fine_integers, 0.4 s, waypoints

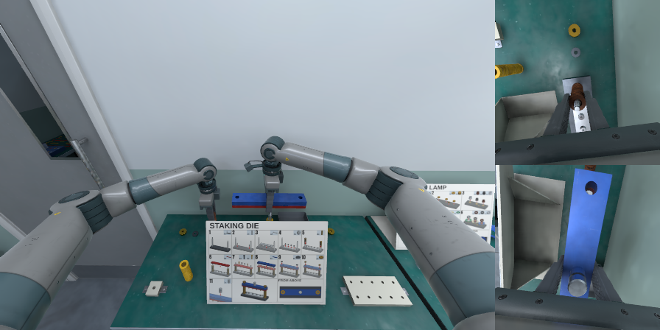R 655 -91 1023, 0 0 -100, 100 -2 0, 50. L 659 150 937, 0 0 -100, 100 0 0, 30. Base. Camera 149 -1 1551, 83 -1 -55, -1 -100 0
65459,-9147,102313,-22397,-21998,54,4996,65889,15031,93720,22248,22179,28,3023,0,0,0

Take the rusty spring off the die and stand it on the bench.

65417,-9134,102818,-22399,-22002,31,3960,65825,14932,99309,22235,22181,37,2522,-10,0,1
